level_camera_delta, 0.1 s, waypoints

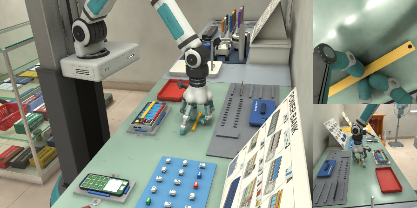R 115 580 1026, 0 100 0, 95 0 -32, 11, tips 0 -14 132, 102 -34 137, 8 11 132, -7 10 133, -102 -34 138. Base. Camera 1343, -3 44 90, 100 7 0

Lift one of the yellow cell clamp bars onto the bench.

R500502500500500501503t500498500i499501501m502502500r498502500l502501502 B500500500
